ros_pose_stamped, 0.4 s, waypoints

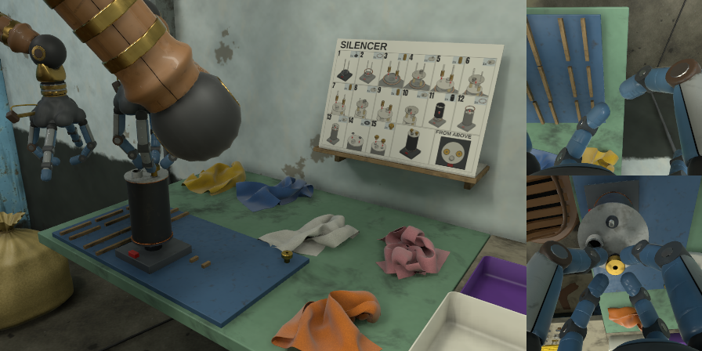R 520 -24 246, 0 -1 -100, 64 -77 1, 30, tips 0 -25 179, 25 -1 178, 1 24 178, -25 1 178. L 513 325 170, 0 0 -100, -70 71 0, 24, tips 0 22 163, 146 0 157, 0 -22 163, -146 0 158. Base. Camera -64 -776 540, 74 58 -33, 61 -79 0
right_pose: {position: {x: 0.5205, y: -0.0242, z: 0.2459}, orientation: {x: 0.941, y: 0.337, z: 0.001, w: 0.003}}
right_gripper: {position: 0.0295}
right_thumb: {thumb_x: 0.0000, thumb_y: -0.0247, thumb_z: 0.1789}
right_index: {index_x: 0.0248, index_y: -0.0013, index_z: 0.1785}
right_middle: {middle_x: 0.0013, middle_y: 0.0245, middle_z: 0.1783}
right_ring: {ring_x: -0.0250, ring_y: 0.0012, ring_z: 0.1784}
left_pose: {position: {x: 0.5132, y: 0.3252, z: 0.1704}, orientation: {x: -0.381, y: 0.924, z: -0.002, w: 0.000}}
left_gripper: {position: 0.0240}
left_thumb: {thumb_x: 0.0000, thumb_y: 0.0220, thumb_z: 0.1633}
left_index: {index_x: 0.1459, index_y: 0.0002, index_z: 0.1573}
left_middle: {middle_x: -0.0001, middle_y: -0.0216, middle_z: 0.1634}
left_ring: {ring_x: -0.1457, ring_y: -0.0001, ring_z: 0.1579}
base: {forward: 0.0000, left: 0.0000, turn_left: 0.000}

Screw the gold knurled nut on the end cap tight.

right_pose: {position: {x: 0.5224, y: -0.0243, z: 0.2463}, orientation: {x: 0.766, y: 0.643, z: 0.000, w: 0.002}}
right_gripper: {position: 0.0309}
right_thumb: {thumb_x: 0.0000, thumb_y: -0.0253, thumb_z: 0.1788}
right_index: {index_x: 0.0248, index_y: -0.0009, index_z: 0.1785}
right_middle: {middle_x: 0.0009, middle_y: 0.0248, middle_z: 0.1784}
right_ring: {ring_x: -0.0251, ring_y: 0.0012, ring_z: 0.1784}
left_pose: {position: {x: 0.5132, y: 0.3251, z: 0.1705}, orientation: {x: -0.381, y: 0.924, z: -0.002, w: 0.000}}
left_gripper: {position: 0.0241}
left_thumb: {thumb_x: 0.0000, thumb_y: 0.0221, thumb_z: 0.1633}
left_index: {index_x: 0.1452, index_y: 0.0002, index_z: 0.1579}
left_middle: {middle_x: -0.0001, middle_y: -0.0217, middle_z: 0.1633}
left_ring: {ring_x: -0.1450, ring_y: -0.0001, ring_z: 0.1578}
